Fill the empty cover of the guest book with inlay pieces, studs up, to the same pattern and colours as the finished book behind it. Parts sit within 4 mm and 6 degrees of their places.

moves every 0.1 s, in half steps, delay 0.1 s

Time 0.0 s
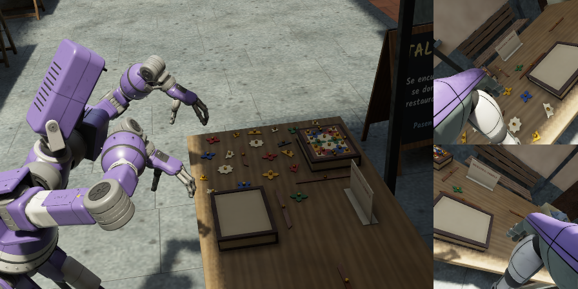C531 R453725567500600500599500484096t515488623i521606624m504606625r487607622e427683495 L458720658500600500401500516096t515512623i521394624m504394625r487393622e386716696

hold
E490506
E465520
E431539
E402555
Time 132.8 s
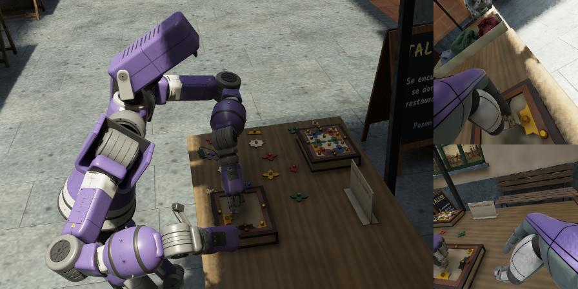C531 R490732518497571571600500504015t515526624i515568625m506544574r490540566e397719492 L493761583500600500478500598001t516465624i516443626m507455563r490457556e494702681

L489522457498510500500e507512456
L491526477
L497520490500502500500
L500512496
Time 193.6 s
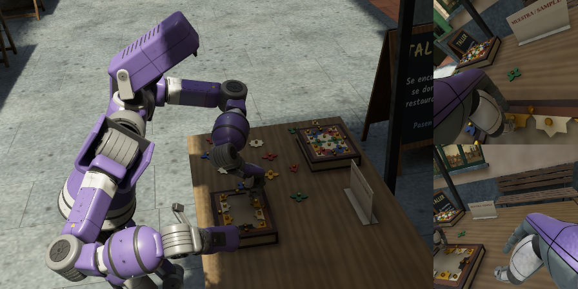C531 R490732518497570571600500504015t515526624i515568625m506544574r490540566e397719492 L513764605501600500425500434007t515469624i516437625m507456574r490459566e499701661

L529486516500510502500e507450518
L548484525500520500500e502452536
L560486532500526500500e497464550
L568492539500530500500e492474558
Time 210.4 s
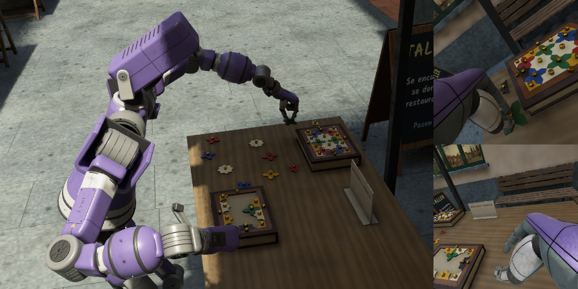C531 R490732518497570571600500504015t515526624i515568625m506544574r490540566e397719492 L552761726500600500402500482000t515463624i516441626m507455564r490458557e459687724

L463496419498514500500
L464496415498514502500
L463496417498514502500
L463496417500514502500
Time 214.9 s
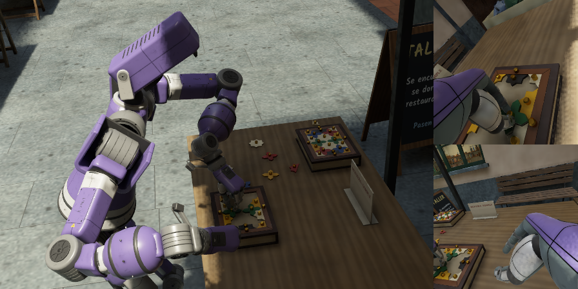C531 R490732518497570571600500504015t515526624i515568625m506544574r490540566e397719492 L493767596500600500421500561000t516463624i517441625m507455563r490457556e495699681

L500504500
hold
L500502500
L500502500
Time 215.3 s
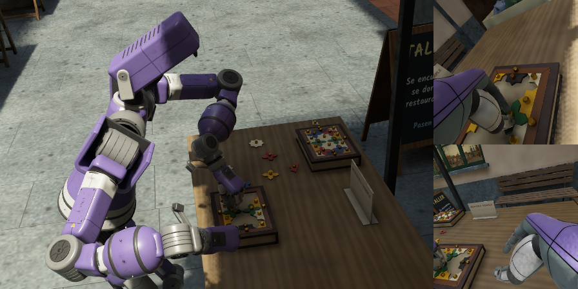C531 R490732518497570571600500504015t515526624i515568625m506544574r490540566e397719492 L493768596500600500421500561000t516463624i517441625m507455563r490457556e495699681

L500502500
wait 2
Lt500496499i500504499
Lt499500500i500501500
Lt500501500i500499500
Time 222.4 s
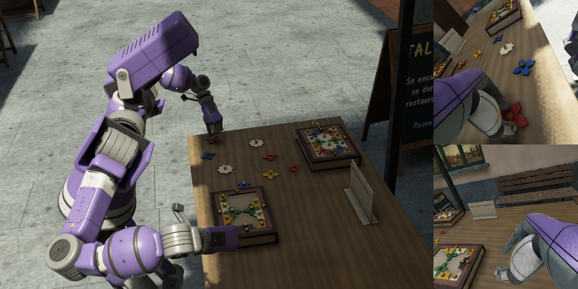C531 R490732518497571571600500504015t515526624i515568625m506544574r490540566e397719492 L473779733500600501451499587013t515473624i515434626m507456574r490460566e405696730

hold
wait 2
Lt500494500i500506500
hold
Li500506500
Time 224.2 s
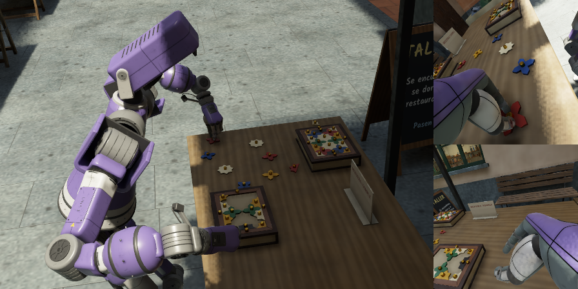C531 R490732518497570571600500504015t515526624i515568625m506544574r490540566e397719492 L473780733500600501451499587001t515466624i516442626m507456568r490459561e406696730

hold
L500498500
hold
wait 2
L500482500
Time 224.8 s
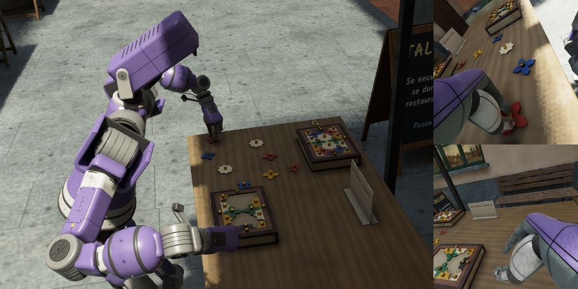C531 R490732518497570571600500504015t515526624i515568625m506544574r490540566e397719492 L473779733500600501451499587001t515466624i516442626m507456568r490459561e406696730

L500464498498500500500
L501442488
L504432476498498500500
L509438455500494500500
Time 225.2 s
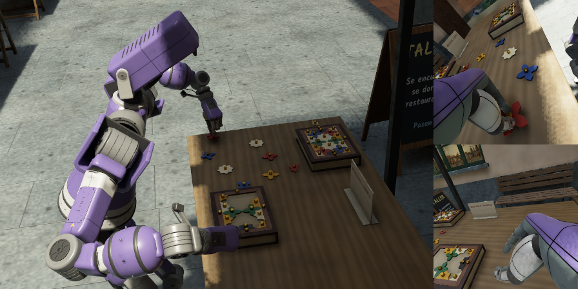C531 R490732518497570571600500504015t515526624i515568625m506544574r490540566e397719492 L473772732500600500451500587001t515466624i516442626m507456568r490459561e403695730

L514452435500492502500t501495498i501506498
L523470419500492502500t501496499i501505499m500500499r500500499e490498497
L530486416500494500500
L534492412498494498500
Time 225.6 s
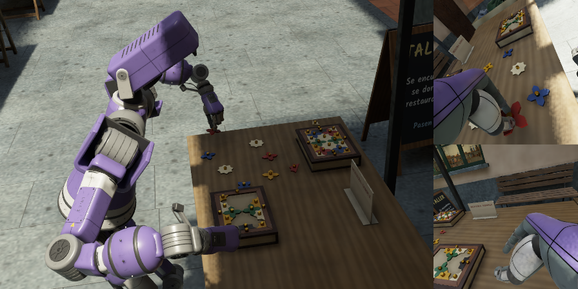C531 R490732518497570571600500504015t515526624i515568625m506544574r490540566e397719492 L476762720499600501447499585001t515466624i516443626m507456568r490459561e398693728

L534494412498492500500t500495498
L532496410498492500500t501494498i501505498
L532496412500492500500t501493498i501506498m500500499e535494510
L530496412500492498500t501492498i501507497m500500498r500499499e542496509
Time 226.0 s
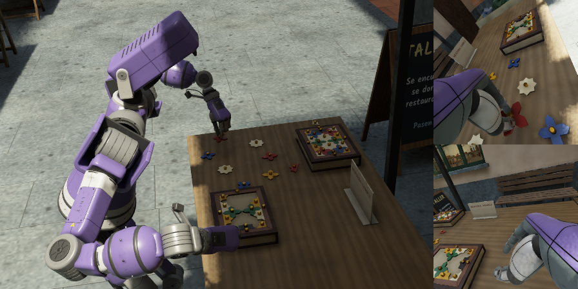C531 R490732518497571571600500504015t515526624i515568625m506544574r490540566e397719492 L483760701499600500442499582001t515466624i516443626m507456568r490459560e402691730

L530496412498494498500i501508497r500499498e547494509
L524496409498494500500t501491498m500500497r500499497e555492510
L520498409500492500500m500499498e560494508
L518498407500492498500t501493498i501507498m500499498
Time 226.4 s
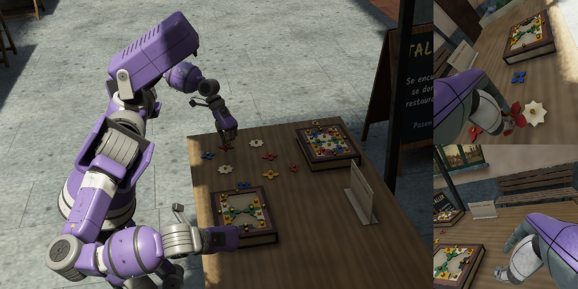C531 R490732518497571571600500504015t515526624i515568625m506544574r490540566e397719492 L489760682499600500438499579001t515465624i516443625m507456565r490458558e413690732

L518498407498492500500t501494498i501506498
L516498407498492500500t501493498i501507498
L516500411498490500500t501492498i501509497
L516500409500490500500
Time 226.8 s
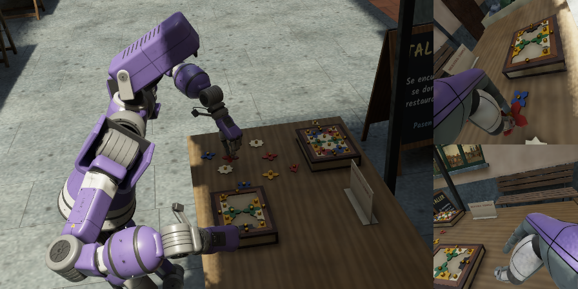C531 R490732518497571571600500504015t515526624i515568625m506544574r490540566e397719491 L493760662500600500434499575001t515465624i516443626m507455564r490457557e430688732

L514500409500492500500e610494471
L510500404498492498500t500493498i501507498e613500461
L506500408498490498500t500492498i501508498e605508453
L500500406500490500500t501492497
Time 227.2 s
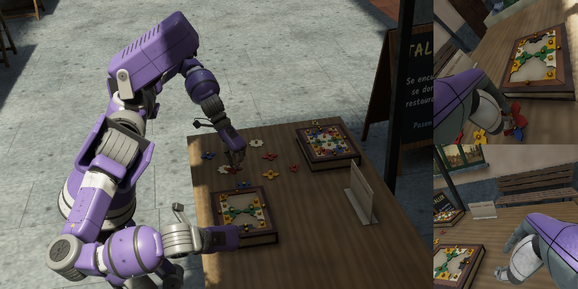C531 R490732518497571571600500504015t515526624i515568625m506544574r490540566e397719491 L496760643500600500430500571001t515465624i516443626m507455564r490457557e453688726

L500496404500492500500i501509497m500500499r500499499
L498502408500492500500
L498500406498492500500
L496500408498492500500t501492498i501507497e578522409
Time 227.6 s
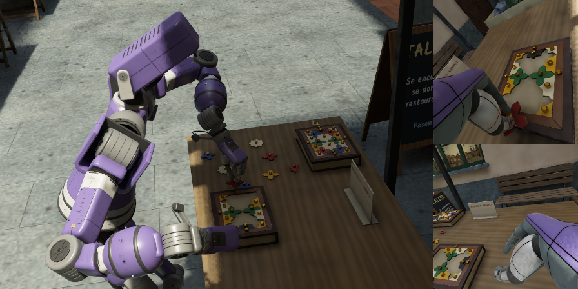C531 R490732518497571571600500504015t515526624i515568625m506544574r490540566e397719492 L496760622500600501425499567001t515465624i516443626m507455563r490457556e475692712

L494502407500492500500t501493498i501506498m500500501e575520399
L496502410500492498500i501505498r500501501e561522398
L496504408500492500500t501495499i501505499m500501502r500501502e551526395
L496502408500492500500t500496499i500504499m499501503r500501503e541522394
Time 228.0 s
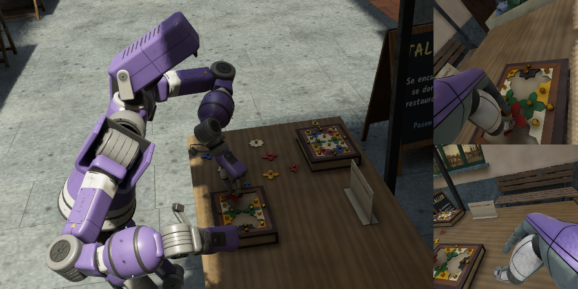C531 R490732518497571571600500504015t515526624i515568625m506544574r490540566e397719491 L495760603500600500421500562001t515465624i516443625m507455563r490457556e490697692

L494506411500492500500r500501503e531522398
L495510425500494498500m500500503e520522415
L498518440498496498500m500500502e510522435
L501524462
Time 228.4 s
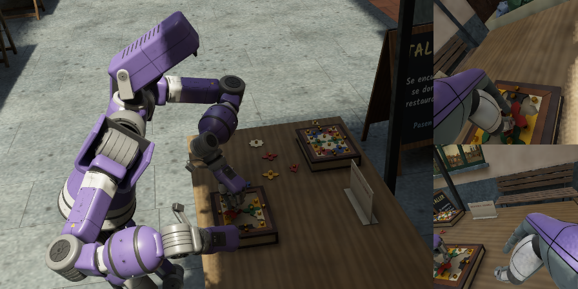C531 R490732518497571571600500504015t515526624i515568625m506544574r490540566e397719492 L494761584500600501418499557001t515465624i516442626m506456566r490458559e497702670

L501524478
L501516492500500500500
hold
hold
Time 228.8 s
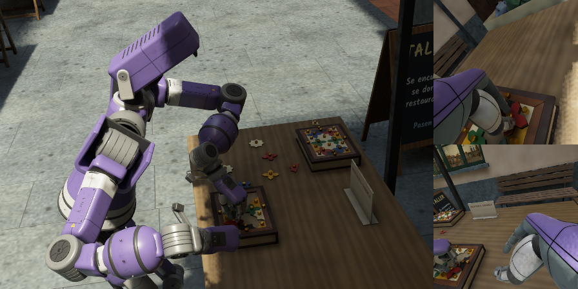C531 R490732518497571571600500504015t515526624i515568625m506544574r490540566e397719492 L494766579500600500418500557001t515465624i516442626m506456568r490458560e497705664

L500500500
hold
L502502500
L504502502
L504502502
L502502502
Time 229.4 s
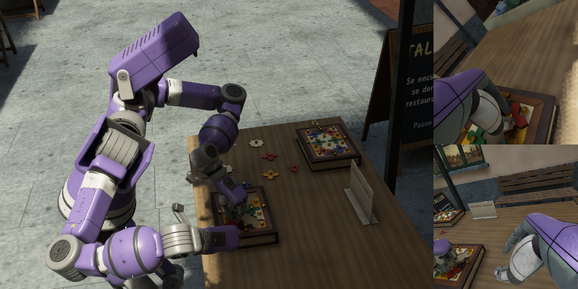C531 R490732518497570571600500504015t515526624i515568625m506544574r490540566e397719492 L495766579500600500418500557001t515465624i516442626m506456568r490458560e497706665

L500502500
hold
hold
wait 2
L498500500500498500500
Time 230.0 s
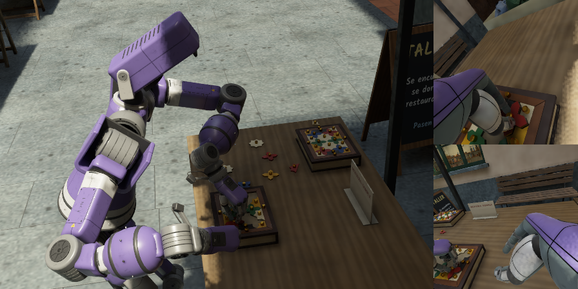C531 R490732518497570571600500504015t515526624i515568625m506544574r490540566e397719492 L495766579500600500418500557001t515465624i516442626m506456568r490458560e497706665

hold
L500502500
hold
L500504502
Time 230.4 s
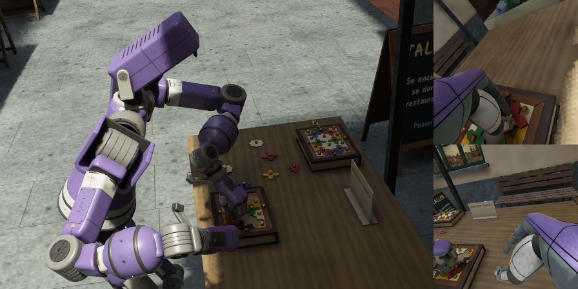C531 R490732518497570571600500504015t515526624i515568625m506544574r490540566e397719492 L495767579500600500417500556001t515465624i516442626m506456568r490458560e497706665

hold
L500504500
hold
L500504500
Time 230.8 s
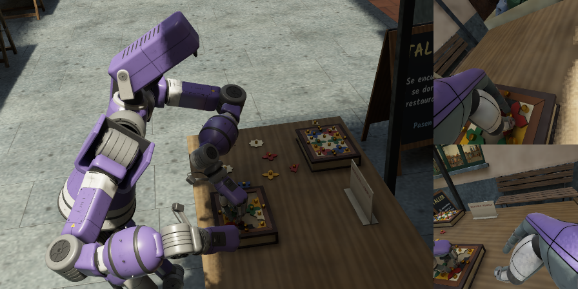C531 R490732518497570571600500504015t515526624i515568625m506544574r490540566e397719492 L495767579500600500417500556001t515465624i516442626m506456568r490458560e497706665

hold
L498504500
hold
hold
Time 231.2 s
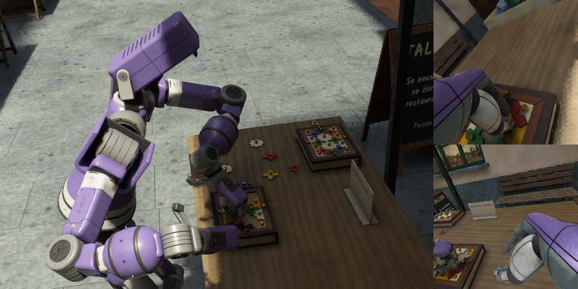C531 R490732518497570571600500504015t515526624i515568625m506544574r490540566e397719492 L495768579500600500417500556001t515465624i516442626m506456568r490458560e497707665

L500500500i501506498r500500501
hold
hold
Lt502496499
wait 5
L498502498
hold
hold
L500502500
Lt502495499i501508498m500500499r500500499
Lt502494499
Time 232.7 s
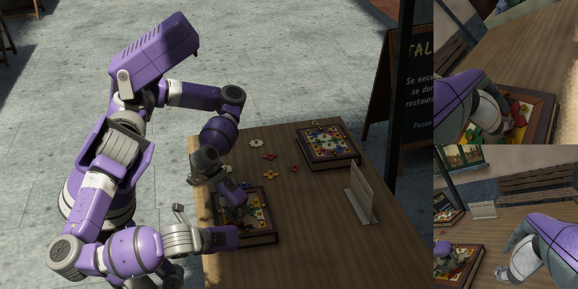C531 R490732518497570571600500504015t515526624i515568625m506544574r490540566e397719492 L495768579500600500417500556001t515465624i516442626m506456567r490458560e497707665

Lt502493498i502510497m500500497r500500497
Lr500499497
L500502502t502492498m500500497
Lt502493498m500499498r500499498
hold
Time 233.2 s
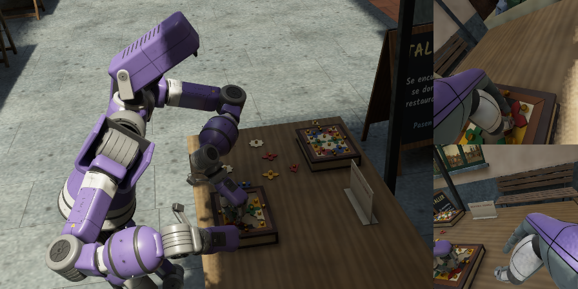C531 R490732518497570571600500504015t515526624i515568625m506544574r490540566e397719492 L495768579500600500417500556001t515465624i516443626m506456564r490457557e497707665

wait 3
Lt501496499i501505498
Lt499500500i500501500
Lt500501500i500499500
Lt500502500i500498500
Lt501503500i500498500
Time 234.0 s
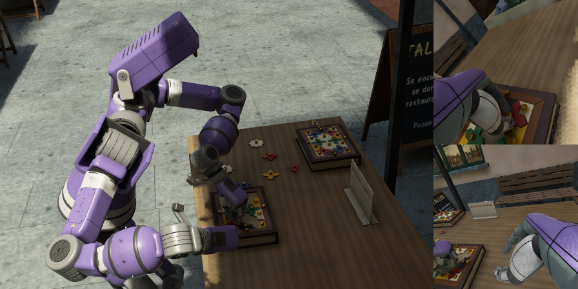C531 R490732518497570571600500504015t515526624i515568625m506544574r490540566e397719492 L495768579500600500417500556003t515466624i516441626m506455563r490457556e497707665

Lt500504500i499497500
hold
Lt500501500i499497499m500500501r500500501
Lt500499500m500502504r500501505
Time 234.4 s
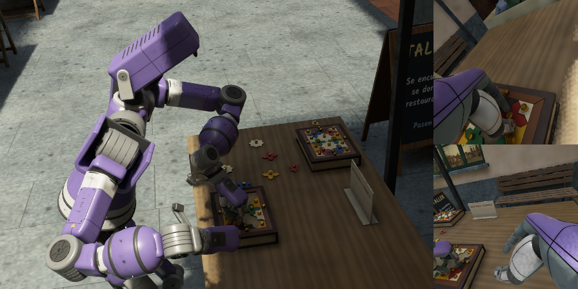C531 R490732518497570571600500504015t515526624i515568625m506544574r490540566e397719492 L495768579500600500417500556008t515469624i516439626m506455563r490457556e497707665

Lt500499500i500499499m500501503
Lm500501507r500501505
Li500501500r500501505
hold
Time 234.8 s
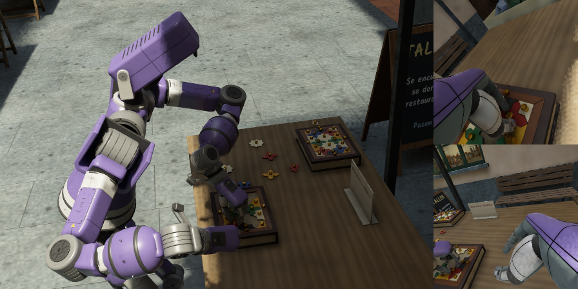C531 R490732518497570571600500504015t515526624i515568625m506544574r490540566e397719492 L495768579500600500417500556007t515469624i516437625m507457569r490458561e497707665

Lm500500502r500501504
Lm500500502
Lm500500502
Lm500500502
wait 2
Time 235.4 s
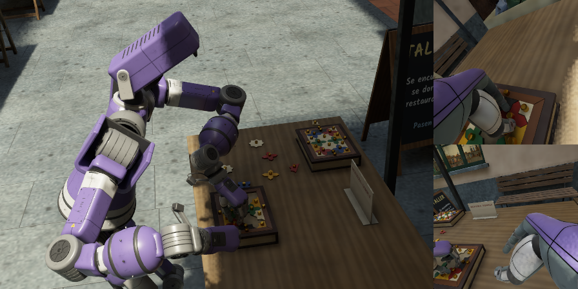C531 R490732518497570571600500504015t515526624i515568625m506544574r490540566e397719492 L495768579500600500417500556006t515469624i516438625m507457574r490460566e497707665

L500496500
L500492498
L500486500
L500484500
L500482500
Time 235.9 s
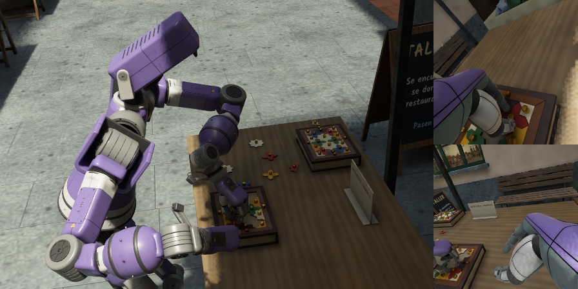C531 R490732518497570571600500504015t515526624i515568625m506544574r490540566e397719492 L495766579500600500417500556006t515469624i516438625m507457574r490459566e497706665

L500482500
L500488500
hold
hold
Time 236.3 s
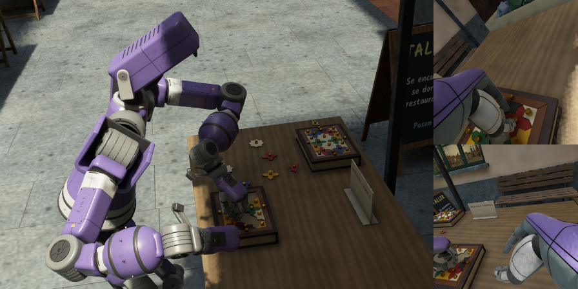C531 R490732518497570571600500504015t515526624i515568625m506544574r490540566e397719492 L495763579500600500417500556006t515469624i516438625m507457574r490459566e497705665

L497496516500504500500t500504500i499496500
L496490536500508500500
L496486558500512500500e491476568
L497488574500514500500e482470587
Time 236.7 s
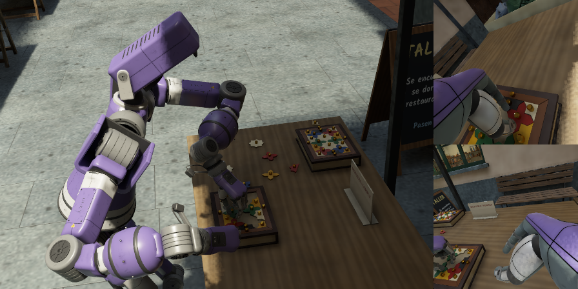C531 R490732518497570571600500504015t515526624i515568625m506544574r490540566e397719492 L495762583500600500419500558010t515471624i515435625m507457574r490459566e497704669

L500492586500516500500e471470602
L502496590500516500500e459472607
L502498592500516502500
L502496590500516502500
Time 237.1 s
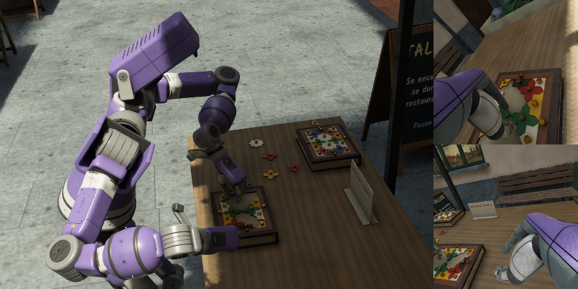C531 R490732518497570571600500504015t515526624i515568625m506544574r490540566e397719492 L494760600501600500426501567012t515472624i515434625m507457574r490459566e491698690

L498498592502516500500
L494500592502514500500
L492502594500514502500e412468584
L492500596500514502500e403466578
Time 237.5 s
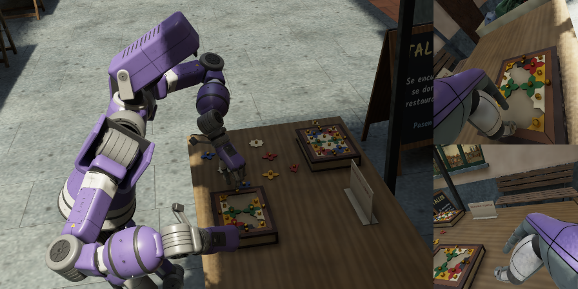C531 R490732518497570571600500504015t515526624i515568625m506544574r490540566e397719492 L494760619501600500434500575012t515472624i515434625m507457574r490459566e476692711

L490500592500514500500e399474565
L490502592502514500500
L486502591502514502500
L482500591500514500500
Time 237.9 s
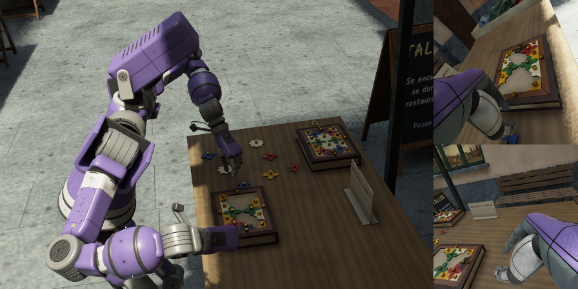C531 R490732518497570571600500504015t515526624i515568625m506544574r490540566e397719492 L492760639500600500442500581012t515472624i515434625m507457574r490459566e454687726

L476500589500514500500
L474502588502514500500
L472502590502514500500
L470502586502514502500
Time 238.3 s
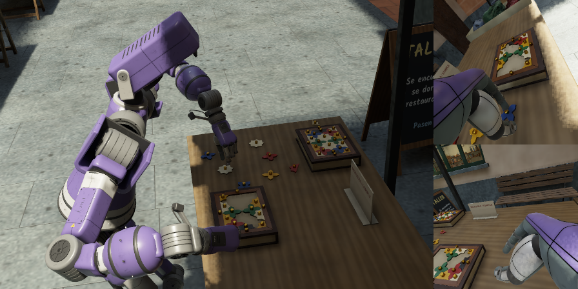C531 R490732518497570571600500504015t515526624i515568625m506544574r490540566e397719492 L487760658500600500450500587012t515472624i515434625m507457574r490459566e429689732

L468504584502514502500
L468506586502514500500
L464512586500514500500
L460518582502516502500
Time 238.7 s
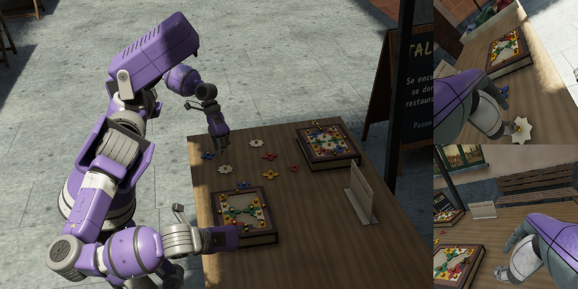C531 R490732518497570571600500504015t515526624i515568625m506544574r490540566e397719492 L481761677501600500458500591012t515472624i515434625m507457574r490459566e410691732

L459524579502516502500
L461526576502516500500
L466530566502512500500
L477530551502510502500e490508497
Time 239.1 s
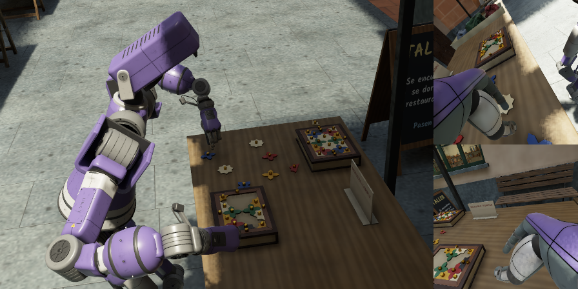C531 R490732518497570571600500504015t515526624i515568625m506544574r490540566e397719492 L472765694501600500469501595012t515472624i515434625m507457574r490459566e400692729

L488528535
L494522524500504500500
L497514512
hold
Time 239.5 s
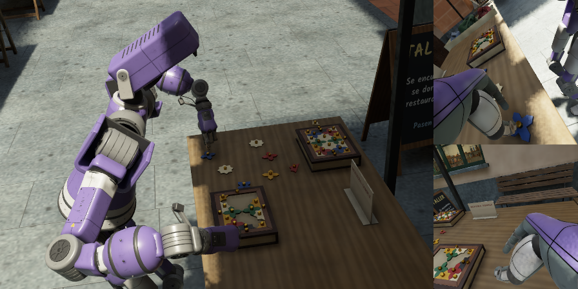C531 R490732518497570571600500504015t515526624i515568625m506544574r490540566e397719492 L469771702500600500473500596012t515472624i515434625m507457574r490459566e399693729

hold
hold
L500506500
L500514500
L500520502
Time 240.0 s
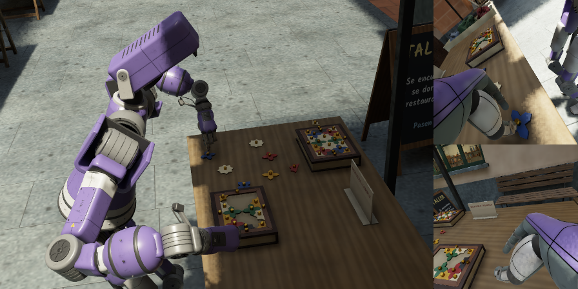C531 R490732518497570571600500504015t515526624i515568625m506544574r490540566e397719492 L468772702500600500474500596012t515472624i515434625m507457574r490459566e399693729

L502524502502500500500
L502524502
L500522500
L500516498e516494505
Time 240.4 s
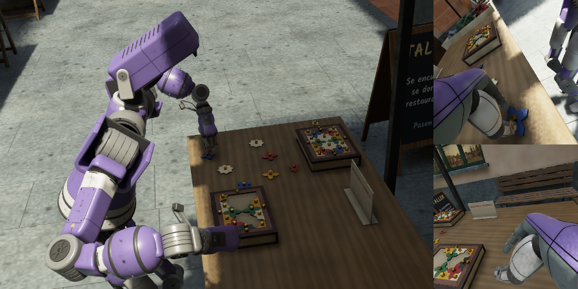C531 R490732518497570571600500504015t515526624i515568625m506544574r490540566e397719492 L469777703500600501474499596012t515472624i515434625m507457574r490459566e402693730

L500512500e514488503
hold
L498504500
hold
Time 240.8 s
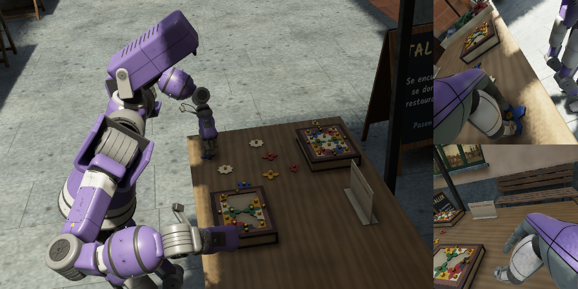C531 R490732518497570571600500504015t515526624i515568625m506544574r490540566e397719492 L469779703500600501474499596012t515472624i515434625m507457574r490459566e404692730

hold
Lt500498500i500502500
Lt500496500i500504500
hold
Lt500496500i501504500
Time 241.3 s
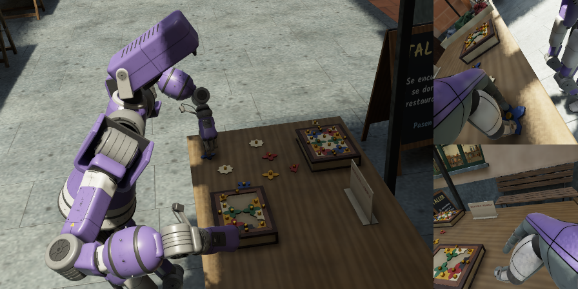C531 R490732518497570571600500504015t515526624i515568625m506544574r490540566e397719492 L469779703500600501474499596010t515471624i515436625m507457574r490459566e404692730

Lt500497500i501504500
Lt500497500i501504500
Lt500497500i500504500
Lt500497500i500504500
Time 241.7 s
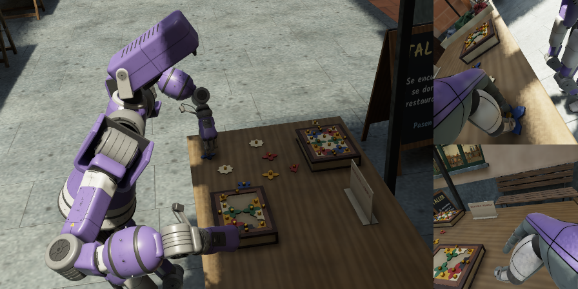C531 R490732518497570571600500504015t515526624i515568625m506544574r490540566e397719492 L468779703500600501474499596003t515467624i516440625m507457574r490459566e404692730

Lt500501500i500501500
Lt500496499i501504498m500500499r500500499
Lt500492498i501508497m500500497r500500497
hold
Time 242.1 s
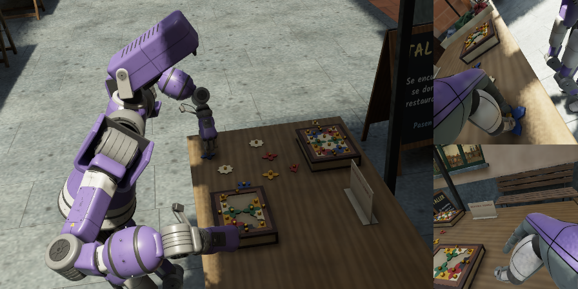C531 R490732518497570571600500504015t515526624i515568625m506544574r490540566e397719492 L468779703500600501474499596002t515466624i516442625m507457574r490459566e404692730

Lt501492498m500500497r500500497
L500496500m500500497r500500497
L500484500m500500497
L502468498m500500497r500500497
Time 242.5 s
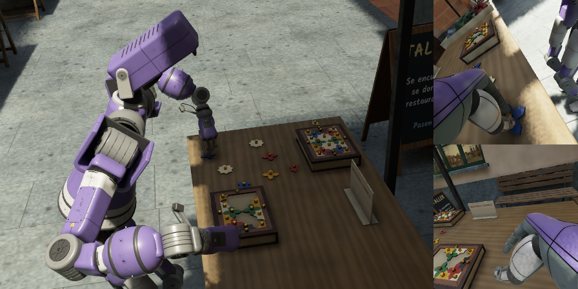C531 R490732518497570571600500504015t515526624i515568625m506544574r490540566e397719492 L468779703500600501474499596001t515465624i516443625m507456570r490459562e404692730

L505446490
L505434480498502502500t501492497m500500497r500499497
L513436461
L520446441500504500500
